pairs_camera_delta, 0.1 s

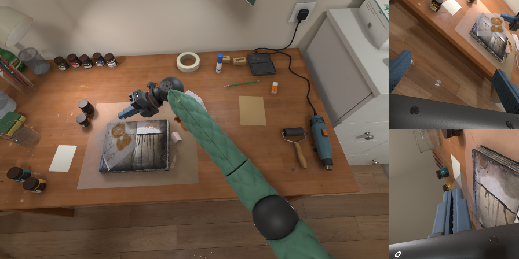R -264 -51 708, -89 42 20, 35 34 87, 2. L -406 400 271, -8 -46 88, 86 -48 -17, 110. Camera 696, -2 -46 -89

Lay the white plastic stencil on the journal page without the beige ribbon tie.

R: position x=+7 y=+11 z=+25 rotation rx=+1.6 ry=+4.7 rz=-2.6 grip=-2 | L: position x=+0 y=+0 z=+0
